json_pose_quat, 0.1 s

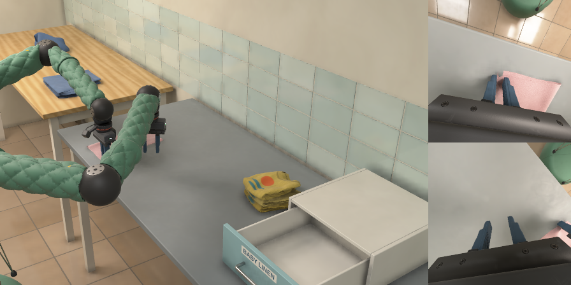R 710 -368 111, 0 0 -100, -77 64 0, 36. L 620 -147 13, 0 5 -100, -1 100 5, 14. Base. Camera -136 -1909 1020, 53 72 -45, 81 -59 1
{"right": {"position": [0.710, -0.368, 0.111], "rotation": [0.000, 0.426, -0.905, 0.002], "gripper": 0.036}, "left": {"position": [0.620, -0.147, 0.013], "rotation": [0.001, -0.004, 1.000, 0.024], "gripper": 0.014}, "base": [0.000, 0.000, 0.000]}

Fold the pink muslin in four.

{"left": {"position": [0.621, -0.145, 0.011], "rotation": [0.004, -0.004, 1.000, 0.022], "gripper": 0.010}}
